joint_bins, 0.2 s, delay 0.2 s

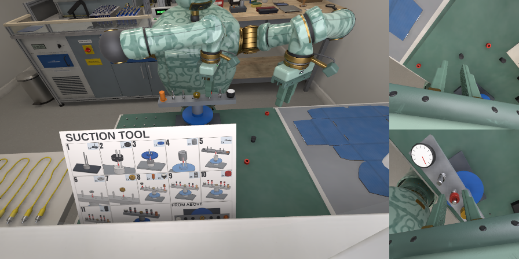R joints 124 5 -84 106 -107 113 -5, 375 44 184, 0 -2 -100, 94 -33 1, 30. L joints 135 53 -100 104 -112 122 -140, 500 266 217, 0 0 -100, 50 -86 1, 25. Torso joints 194. Base. Camera 986 -5 577, -72 -2 -70, 2 100 -5

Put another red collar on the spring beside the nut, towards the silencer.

135 133 131 125 133 134 125 69 124 117 130 119 129 126 134 57 128 128 128 128
